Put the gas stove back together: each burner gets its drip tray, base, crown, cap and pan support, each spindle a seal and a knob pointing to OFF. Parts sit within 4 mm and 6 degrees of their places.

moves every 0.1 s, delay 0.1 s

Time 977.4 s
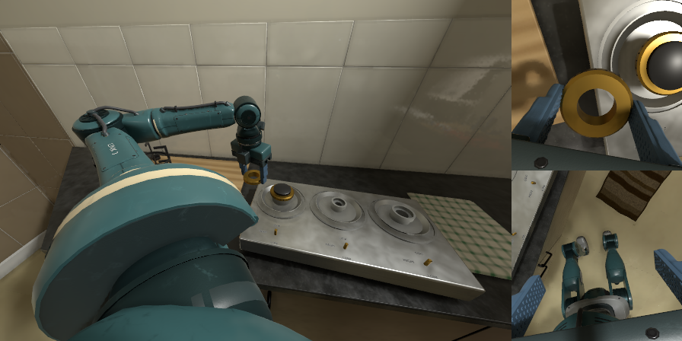C534 R596512249500600500550500413110e586491184 L501588360509599511579499438065e424541337 E560534

L551498491500509500500
L552499489500508499500
L551499488500508499500
L550499488501509500500e552510518
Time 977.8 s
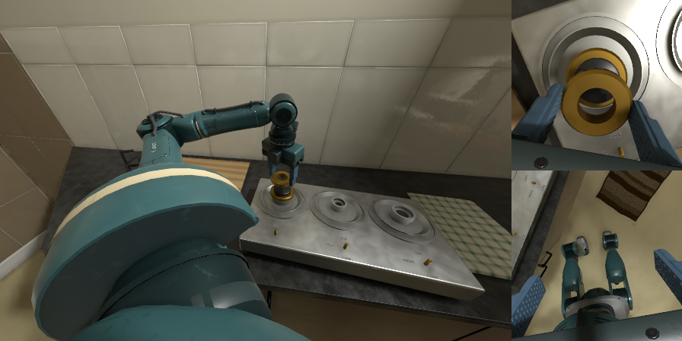C534 R596512249500600500550500413110e586491184 L523587356511599509570499428065e445548351 E560534

L549499489501509500500e550506513
L547499490500508499500
L548500489500508499500
L549500490500509499500
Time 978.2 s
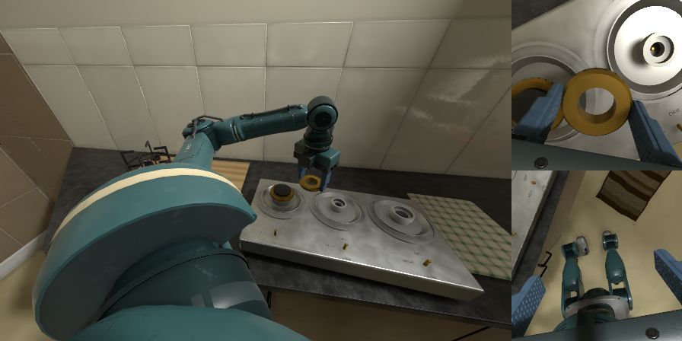C534 R596513249500600500550500413110e586492184 L542587352512599508561500421065e467552357 E560534

L550500490500509500500
L550499491500508500500
L551500491501508499500
L552501491501509499500
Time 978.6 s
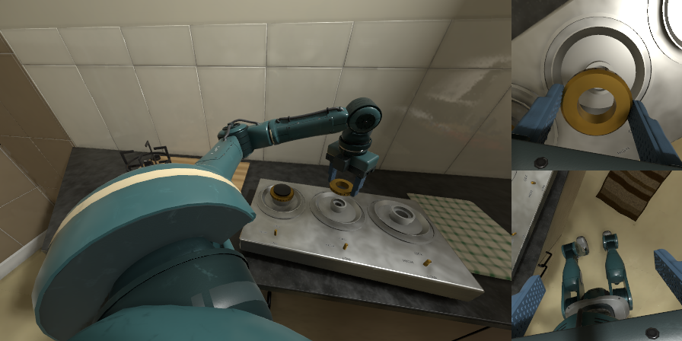C534 R596513249500600500550500413110e586492184 L566587347512599506549499413065e490555356 E560534

L549503490500508499500e544496486
L547504490500507499500
L544505492500506499500
L541506494500504499500
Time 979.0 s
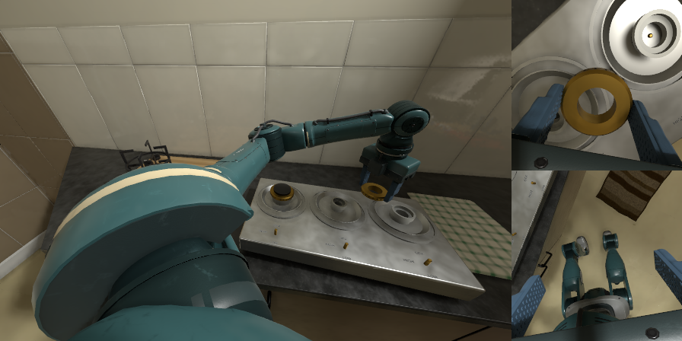C534 R596512250500600500550500413110e586491184 L588588343513599505538499408065e510553350 E560534

L538508495501503499500
L535510495501502499500
L527512495
L518512497500501499500
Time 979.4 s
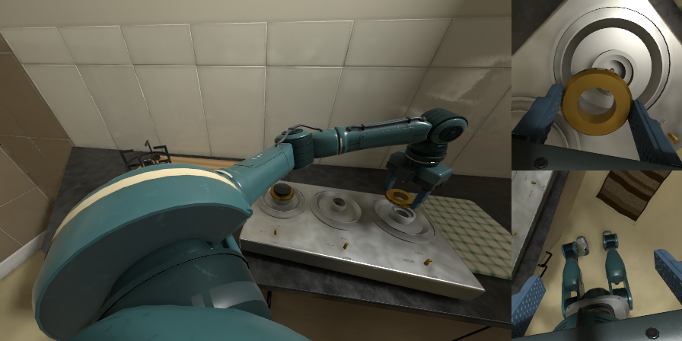C534 R596512249500600500550500413110e586491184 L605592340514599504534499406065e525553340 E560534

L509512498
L505511499
L502509499
L501506499
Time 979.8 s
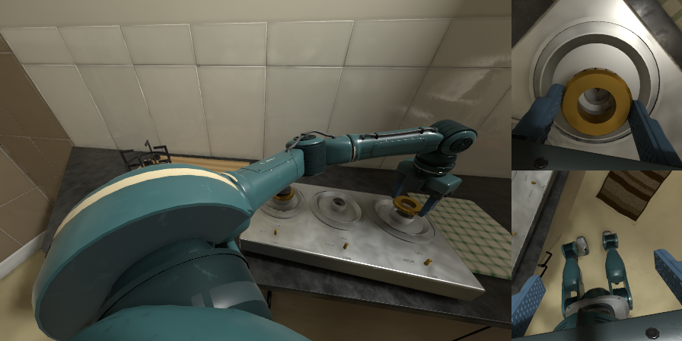C534 R596512249500600500550500413110e586491184 L610597339514599504533499405065e529554336 E560534

L500503499
L499502499
hold
hold
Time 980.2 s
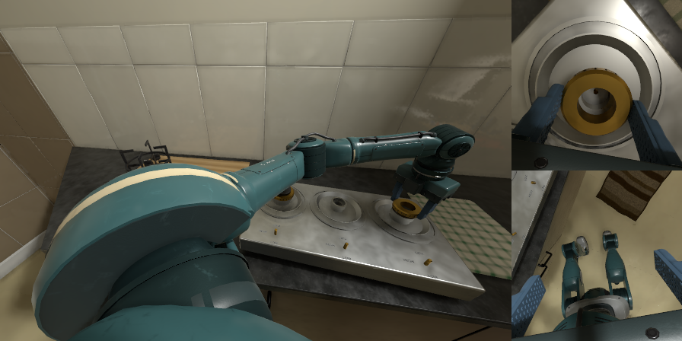C534 R596512249500600500550500413110e586491184 L611599338515599504533499405065e529555336 E560534

hold
L500499500500500501500
L499500500499500502500
L499500500499500503500
L500500500499500503500
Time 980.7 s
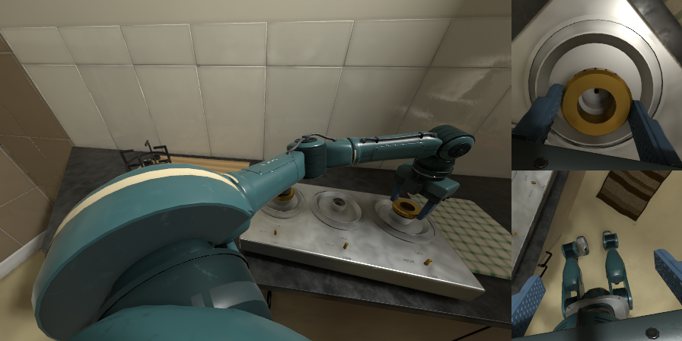C534 R596512249500600500550500413110e586491184 L610599338514599504533499406065e530555336 E560534

L500501500499500502500
L500502500500500501500
L500502500
L500502500
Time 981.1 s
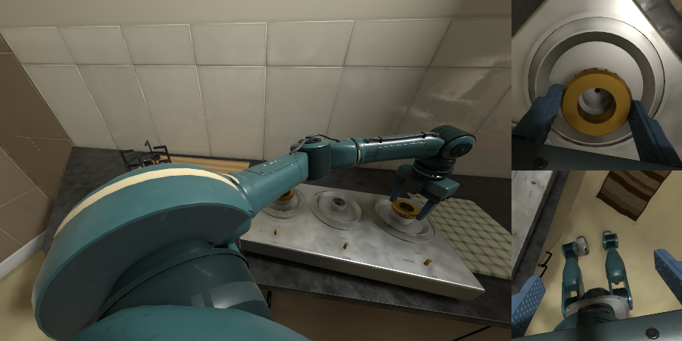C534 R596512249500600500550500413110e586491184 L610600338510599502533499406065e531555334 E560534

L500502500
L499502500
L499502500
L500502500
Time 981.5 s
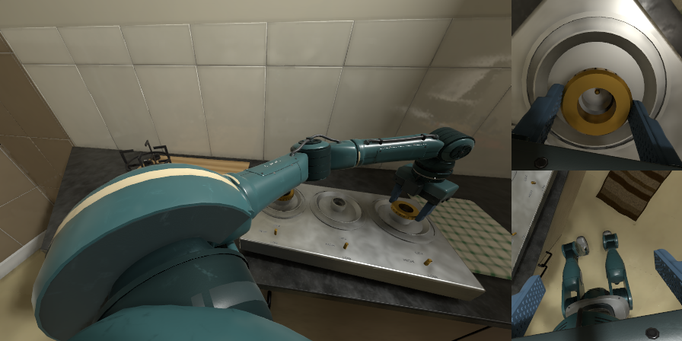C534 R596512249500600500550500413110e586491184 L610601338510599503533499405065e531556334 E560534

L500502500
hold
L500500500
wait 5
L500500500500500500515
hold
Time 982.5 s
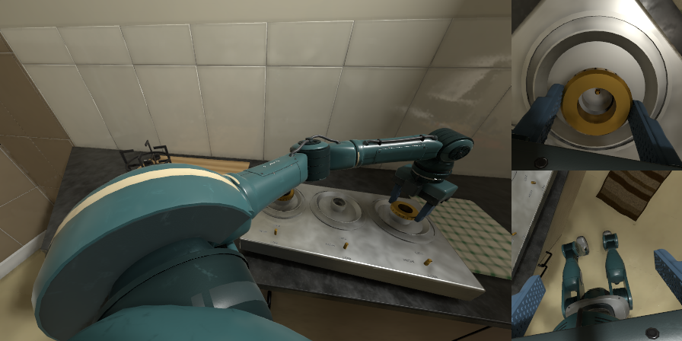C534 R596512249500600500550500413110e586491184 L610602338510599503533499406065e531556334 E560534

hold
hold
hold
L500496500
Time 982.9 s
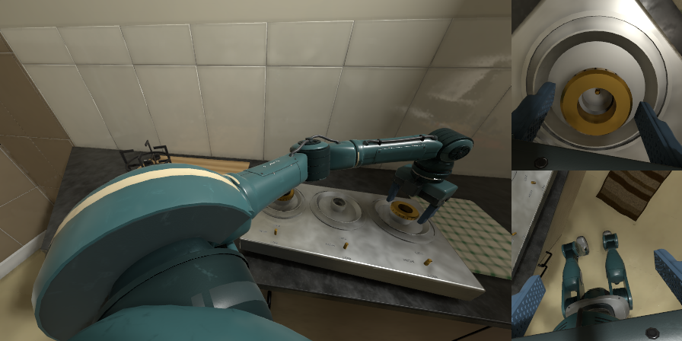C534 R596512249500600500550500413110e586491184 L610602338510599503533499406080e531556334 E560534

L500490500
L497482500
L491477501500499501500
L480475505500497500500
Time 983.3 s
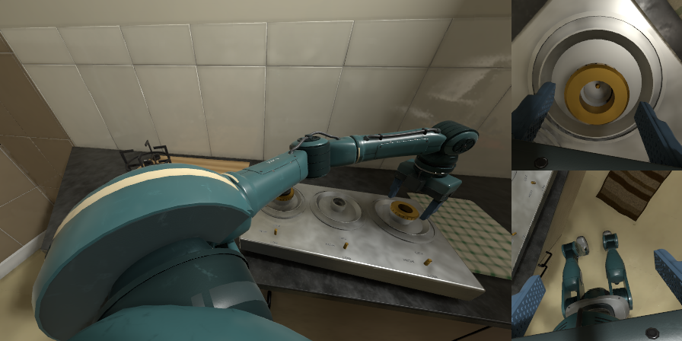C534 R596512249500600500550500413110e586491184 L609596338510599503533499406080e531554335 E560534

L469477508499494500500
L458482510499492501500
L452487511499491501500
L450491513499490501500
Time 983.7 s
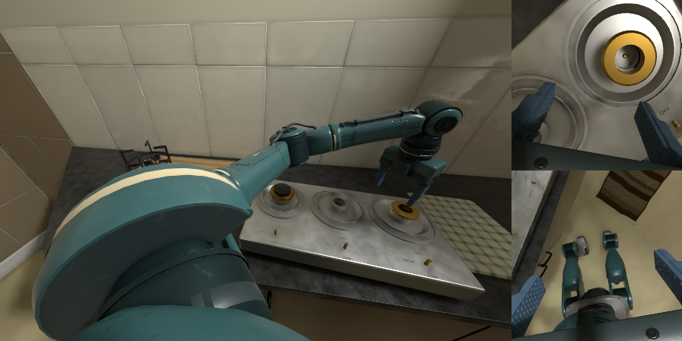C534 R596512249500600500550500413110e586491184 L594587342509600503542499409080e521552343 E560534

L449493514499489501500e455500522
L448496515499488501500
L448497515498488501500
L449496516498488501500
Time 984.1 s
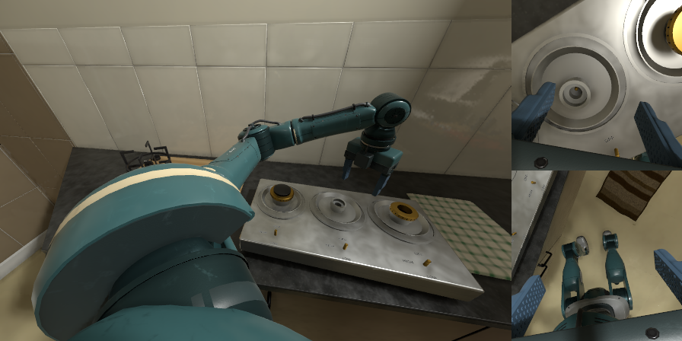C534 R596513249500600500550500413110e586492184 L572585348509600504556498417080e501554353 E560534

L449494517499488501500
L449493516499488501500
L449494514498488501500
L450496514498488501500
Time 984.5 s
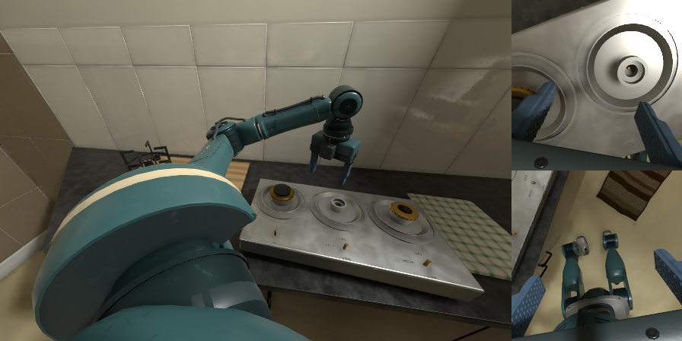C534 R596513249500600500550500413110e586492184 L550582355508600504570497429080e480554357 E560534

L452497514499489501500
L464498511499491501500
L477499507499494501500
L489500503500497501500
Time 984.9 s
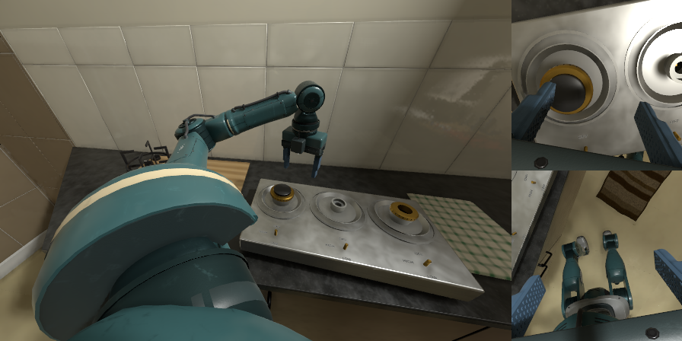C534 R596513249500600500550500413110e587492184 L532581360506600503580497440080e461551356 E560534

hold
hold
hold
L491498503500498500494
L481497506500496500500
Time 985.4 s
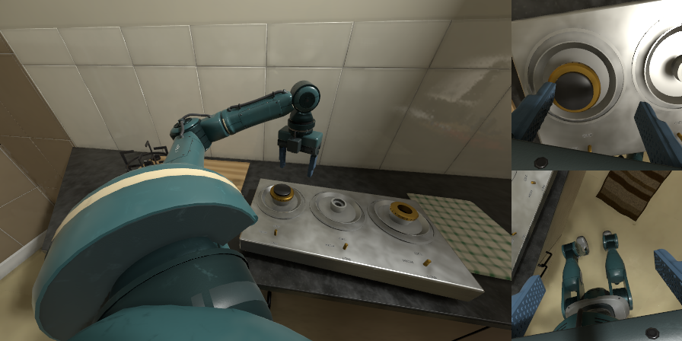C534 R596513249500600500550500413110e586492184 L531581360506600503581497441080e458551355 E560534

L468497509499493500494
L457496512499490500494
L451494513499488500494e457491481
L450493512499488501494e460492479
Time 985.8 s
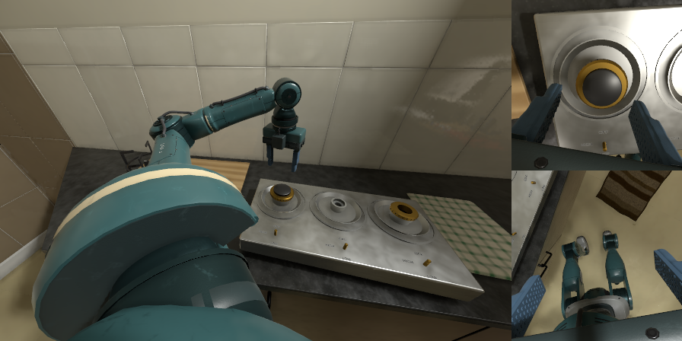C534 R596513249500600500550500413110e586492184 L517579364505600503587497450068e445547351 E560534

L450493512499488501494e462491476
L449494512499488501494e462490473
L449496513499488501494e467492473
L451497514499488501494e472494474
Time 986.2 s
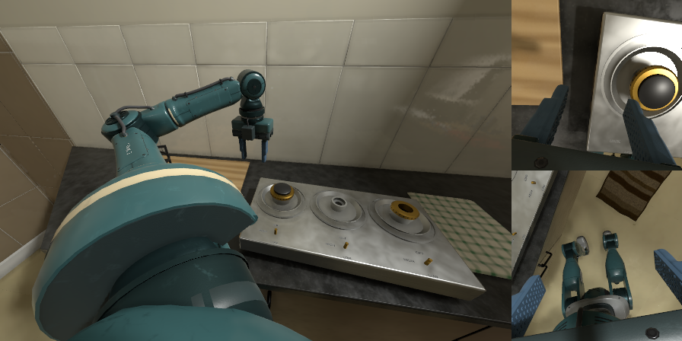C534 R596511250500600500550500413110e586491184 L498576368504600503594497465056e428542340 E560534

L451497516499488501494
L451496517499488501494e480487476
L451495515499488501494e482484476
L451495512500489501494e484481475
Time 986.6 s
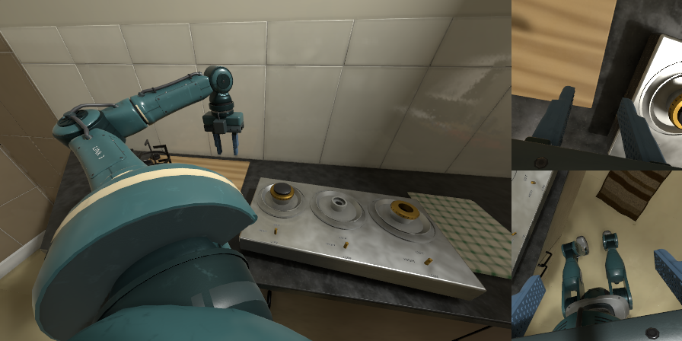C534 R596511249500600500550500413110e586491184 L474574376503600502599497485044e417539329 E560534

L451495509500489500494e486485475
L450495506500490500494
L448497504499491501494
L448499504499491501494
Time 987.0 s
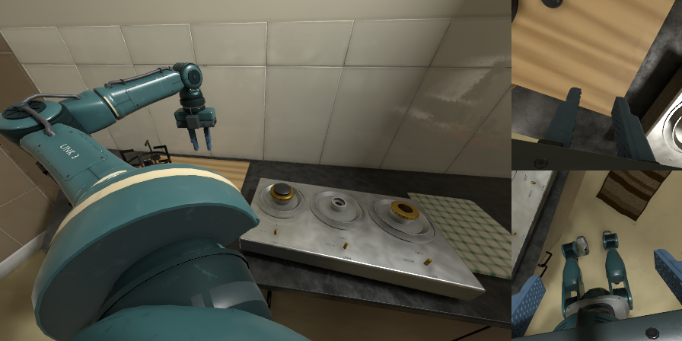C534 R596512249500600500550500413110e586491184 L452572380503600502600497501032e411533319 E560534

L448500504500491501494
L448500503500491501494
L448499502499491501494
L448500502499491501495
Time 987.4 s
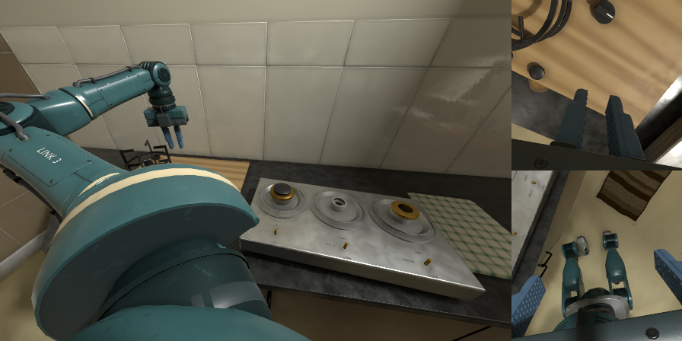C534 R596512249500600500550500413110e586491184 L429571381502600501599498515020e407532311 E560534

L451501503500492501500
L456501504500494500500
L465503503500496500500
L474506503500498501500
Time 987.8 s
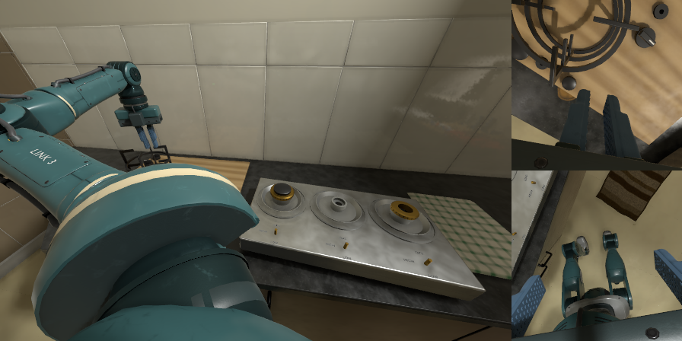C534 R596512249500600500550500413110e586491184 L408572382502600500596498526015e406531310 E560534

L480508504
L484509504
L489508503
L493506501
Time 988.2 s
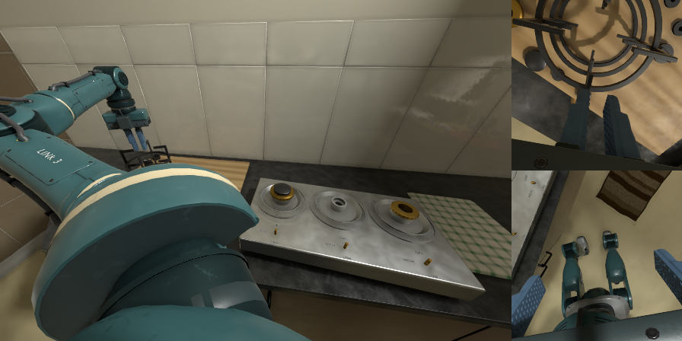C534 R596512249500600500550500413110e586491184 L398575384502600500596499528015e407533311 E560534

L496504500
L499502500
L500501500
hold
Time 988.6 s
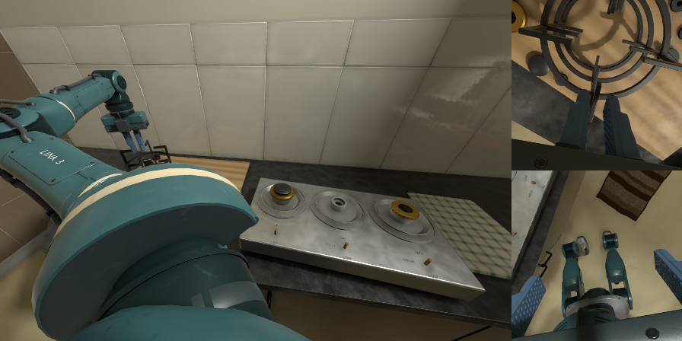C534 R596512249500600500550500413110e586491184 L396577384501600500596499528015e407533311 E560534

hold
hold
L500502500
L500504500
L500505501
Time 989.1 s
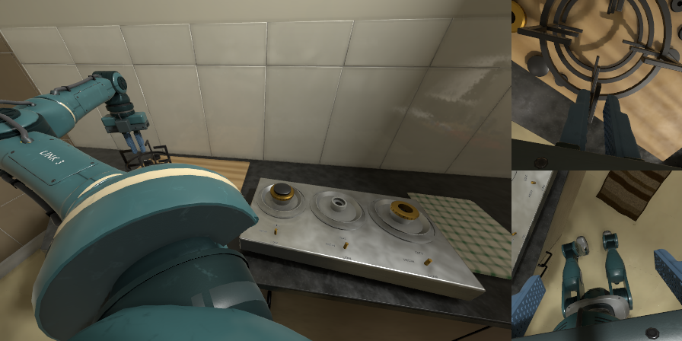C534 R596512249500600500550500413110e586491184 L396577384501600500596499528015e407534311 E560534

L499505501
L499506500
L500506500
L500505501
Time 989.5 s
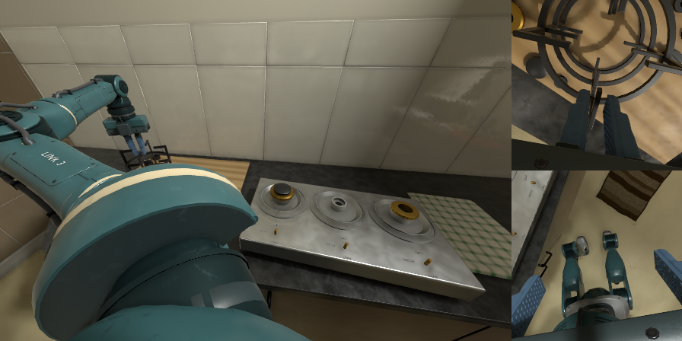C534 R596512249500600500550500413110e586491184 L396580384501600500596499528015e406535311 E560534

L500505501
L501505500
L501504500
L501502500501499500500
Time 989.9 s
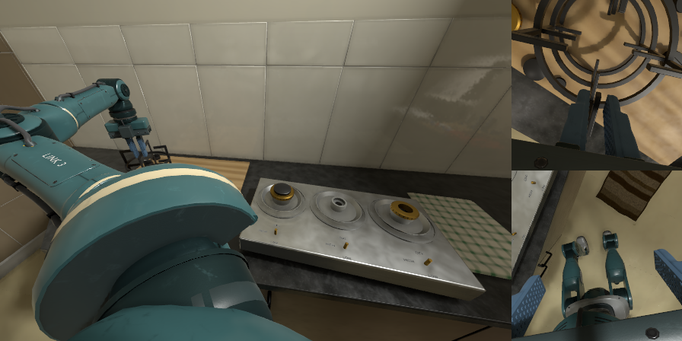C534 R596512249500600500550500413110e586491184 L396582384501600500596499528015e406536311 E560534

hold
L500500500500500500500
hold
L500500501500500500485
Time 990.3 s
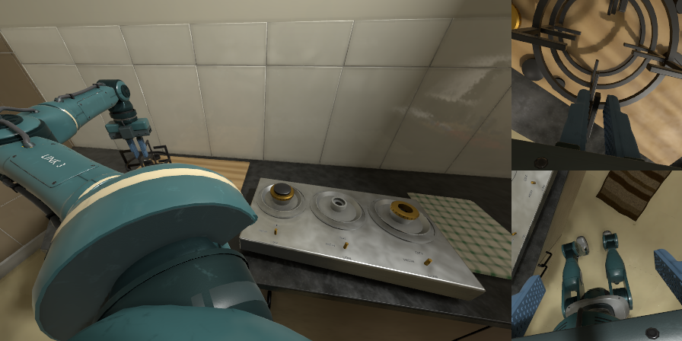C534 R596512249500600500550500413110e586491184 L396582384501600501596499529015e406536311 E560534

hold
hold
hold
hold
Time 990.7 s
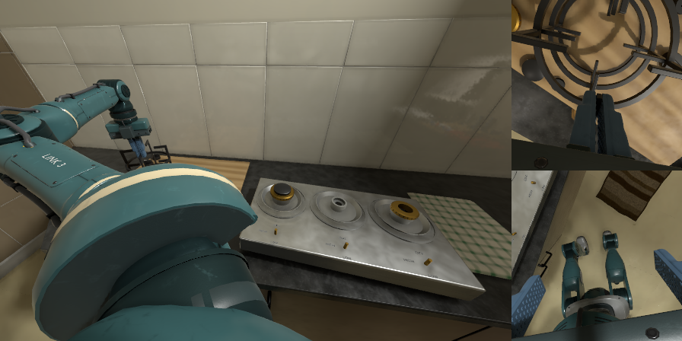C534 R596512249500600500550500413110e586491184 L396582385501600501596499529004e406536311 E560534

hold
L500498499
L500496499
L499493500
L499490500
L500488500
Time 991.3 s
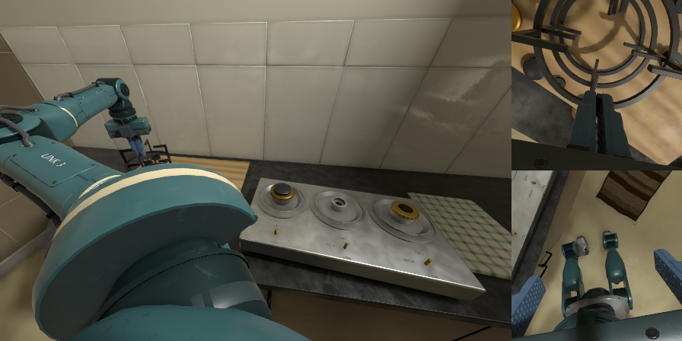C534 R596512249500600500550500413110e586491184 L396582384501600500596499529004e406535311 E560534

L500488500
L500491500
L500495500
hold
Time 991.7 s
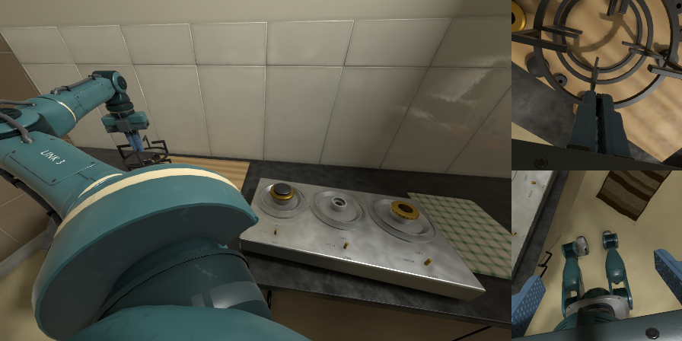C534 R596512249500600500550500413110e586491184 L396577384501600500596499529004e407534312 E560534

hold
hold
L507498498501501500500
L517498496501502500500
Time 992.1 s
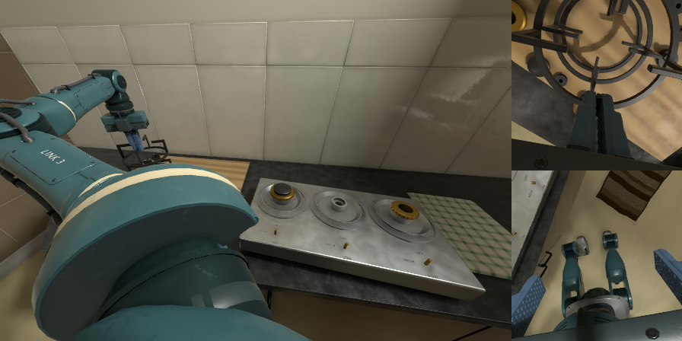C534 R596512249500600500550500413110e586491184 L396577384501600500596499529004e407533312 E560534

L529498494500504500500
L539498492500505500500
L545498492500506500500
L546498493500506500500
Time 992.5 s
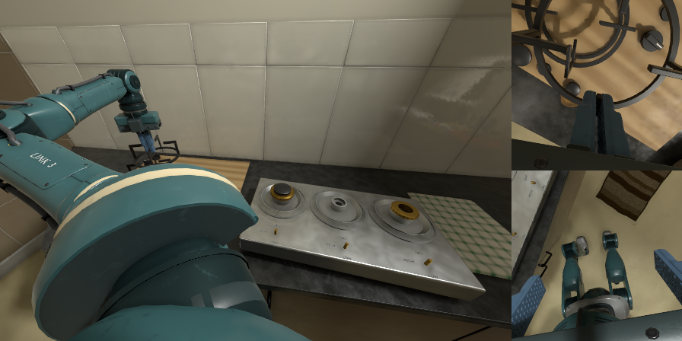C534 R596512249500600500550500413110e586491184 L410576382501600501597499523004e406533308 E560534

L547498494500506500500
L546499494500506500500
L545499492500506499500
L544499489500506499500
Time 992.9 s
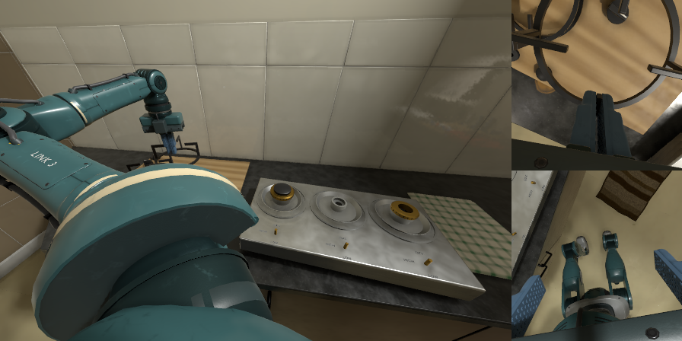C534 R596512249500600500550500413110e586491184 L430576379500600500599500514004e406533309 E560534

L543499487500506500500
L543499486501506500500e503503509
L543499485501507499500e504504510
L542499484500507499500e506502512
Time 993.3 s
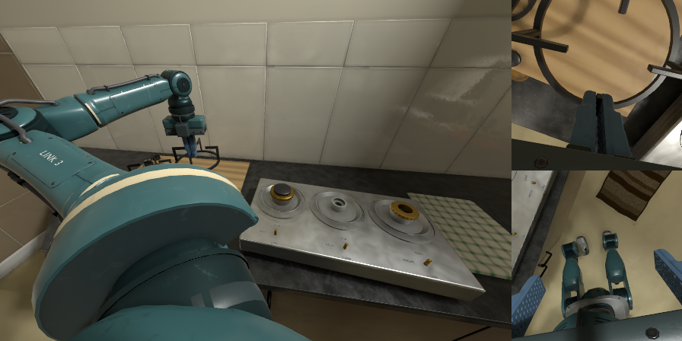C534 R596512249500600500550500413110e586492184 L449576373501600501600499504004e407534312 E560534

L543499483500506500500e508502515
L543499484500506500500
L543499486500506500500
L543499487500506500500
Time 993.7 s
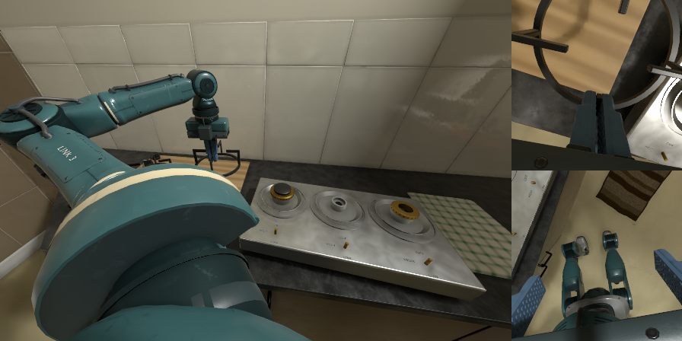C534 R596511249500600500550500413110e586491185 L468575366500600500600500495004e411534319 E560534

L543499486500506499500
L543499484500506499500
L543498484501506500500
L544498485501507500500
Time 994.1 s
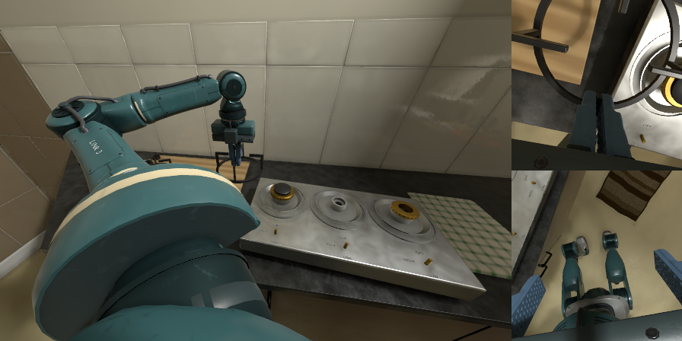C534 R596511249500600500550500413110e586491185 L487575360501600500599499486004e418535330 E560534

L543499487500506499500
L541500488500505499500
L537501488
L533503487500502500500
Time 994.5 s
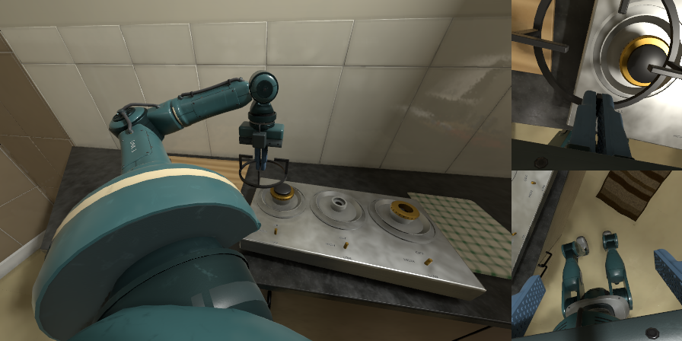C534 R596511249500600500550500413110e586491184 L505575354501600500597499477004e433541344 E560534

L532505486500502500500
L530508487500502499500e530512514
L521513491e517506507
L511519495e505503502
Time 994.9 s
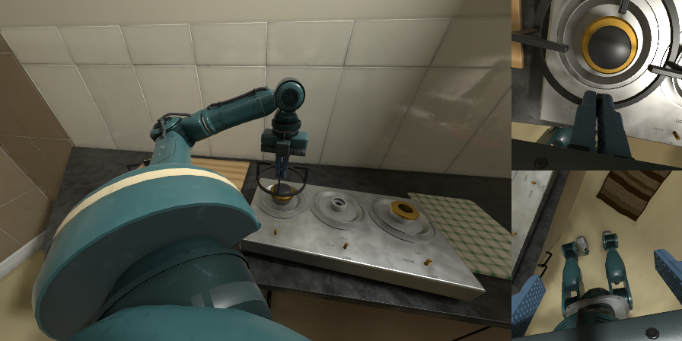C534 R596512249500600500550500413110e586492184 L518579348501600500597499475004e448550352 E560534

L503522498e498502499
L501522499e495500498
L499519500
L498515500
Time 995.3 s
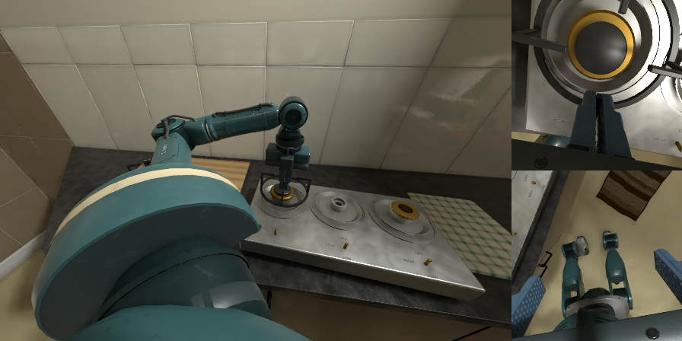C534 R596512249500600500550500413110e586491184 L520587347501600500597499475004e448550352 E560534

L498511499
L499509498
L500506499
L499505500
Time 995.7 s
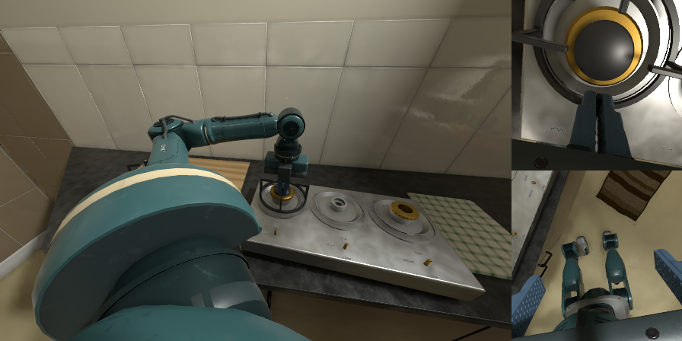C534 R596512249500600500550500413110e586491184 L520594347501600500597499475004e446550351 E560534

L499503500
L500502500
hold
hold
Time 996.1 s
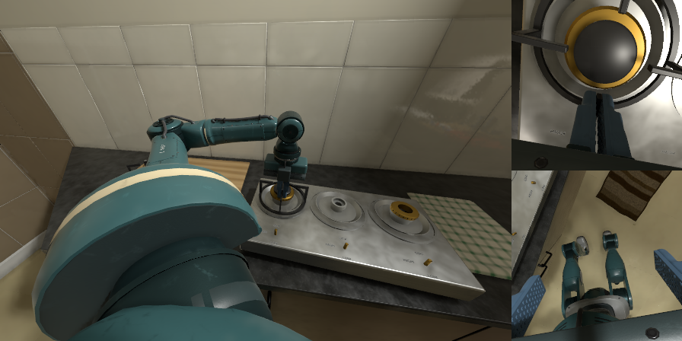C534 R596512249500600500550500413110e586491184 L520596347501600500597499475004e446550351 E560534

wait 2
L499500500
L498501500
L498502500
L499502500
L499502500
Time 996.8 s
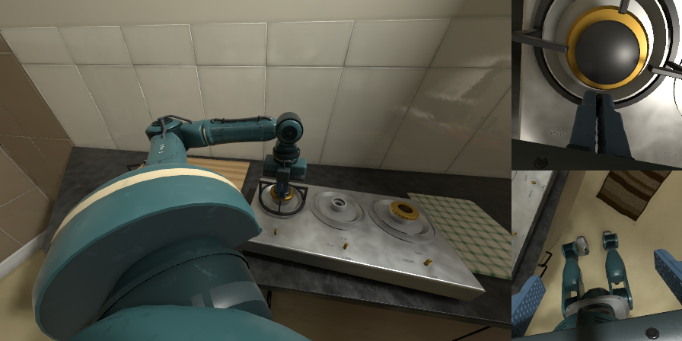C534 R596512249500600500550500413110e586491184 L519596347501600500597499475004e445549351 E560534

L500501500
L500501500
L500502500
L500502501
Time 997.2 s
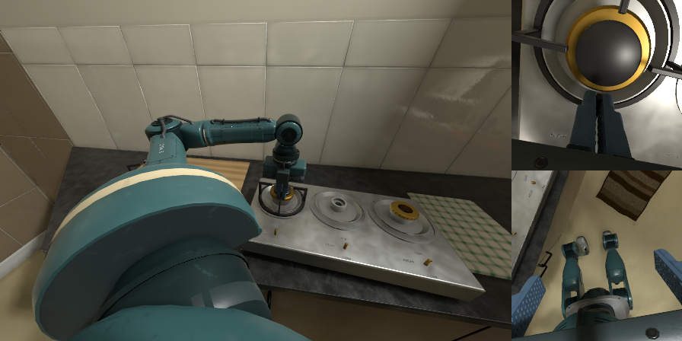C534 R596512249500600500550500413110e586491184 L519597347501600500597499475004e445549351 E560534

L500501501
hold
hold
L500501500500500500540
L500501500500500500540
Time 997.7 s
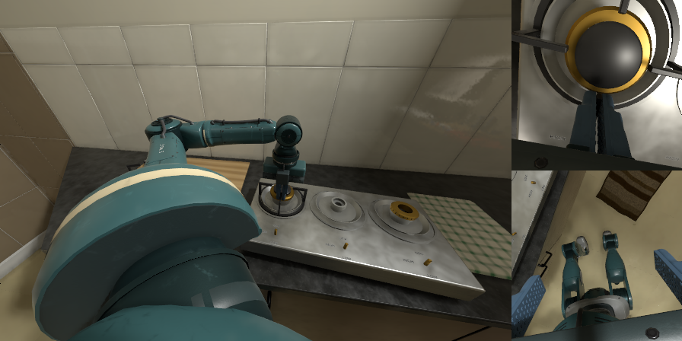C534 R596512249500600500550500413110e586491184 L519598347501600500597499475004e445549351 E560534

L500501500500500500540
L500500500500500500540
L500500500500500500540
L500500500500500500536
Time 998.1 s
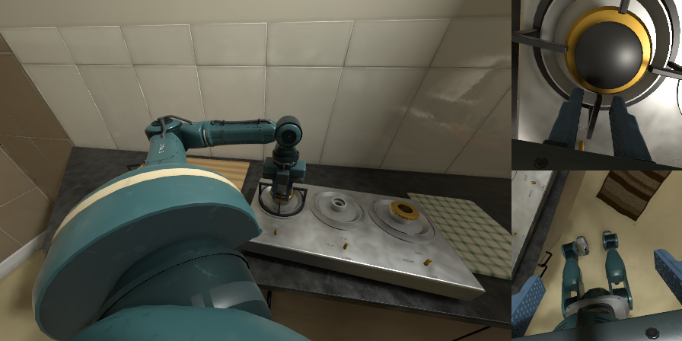C534 R596512249500600500550500413110e586491184 L519598347501600500597499475032e445549351 E560534

hold
hold
hold
hold
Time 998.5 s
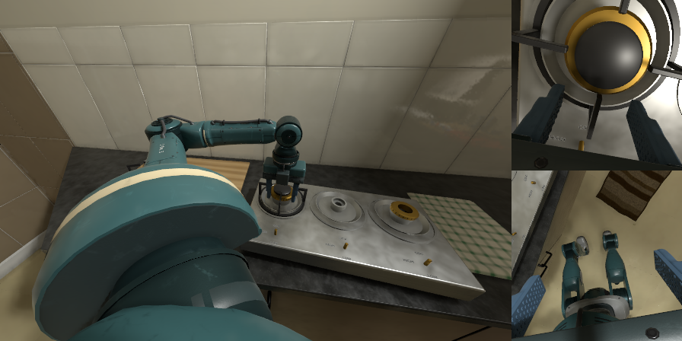C534 R596512249500600500550500413110e586492184 L519598347501600500597499475068e445550351 E560534

L500497500
L500493499
L499486500
L498480501
